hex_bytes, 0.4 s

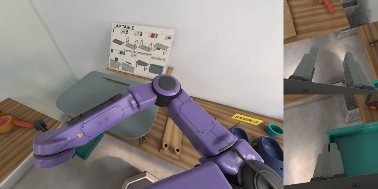R -321 444 133, -52 82 25, 43 0 90, 2. L -535 277 66, -36 82 44, 76 -1 65, 50. Base. Head -16 47. Camera 678, 0 73 68, 100 0 0

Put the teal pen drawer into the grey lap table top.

8248697EE800800800FFF80080080080080080078C800800800800800
